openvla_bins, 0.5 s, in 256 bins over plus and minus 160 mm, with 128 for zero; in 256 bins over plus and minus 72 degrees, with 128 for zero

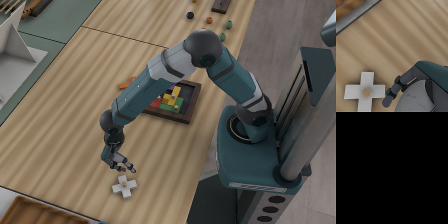R -152 197 1234, 52 68 51, -78 14 61, 22, tips 21 4 125, 20 42 116, 5 40 64. Base. Camera 1151, 4 -63 -78

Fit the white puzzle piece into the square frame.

119 149 129 128 129 128 57 128 128 128 128 128 128 128 128 128 128 128 128
